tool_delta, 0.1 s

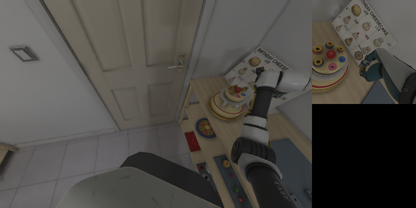R 563 481 396, 0 100 2, 79 -1 62, 6, tips 14 35 124, 24 53 125, 6 60 126, -10 43 56, -22 42 51. Base. Camera 695, 0 80 59, 100 0 0

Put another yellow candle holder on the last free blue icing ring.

R536506499497502519494t501510497i500498499m499491495r499500500l501500501 B500500500
